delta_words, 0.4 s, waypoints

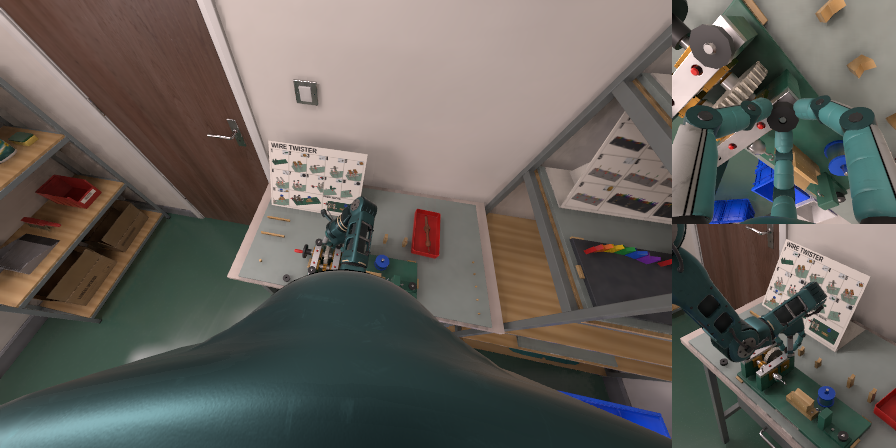R 13 795 363, 0 100 0, 99 0 15, 24, tips 0 -21 151, 17 10 152, -17 10 152. Base. Camera 919, 0 87 50, 100 0 0

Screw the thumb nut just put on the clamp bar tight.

R away 1 cw 44 open 1t500533479i462478467m539478465 B500500500
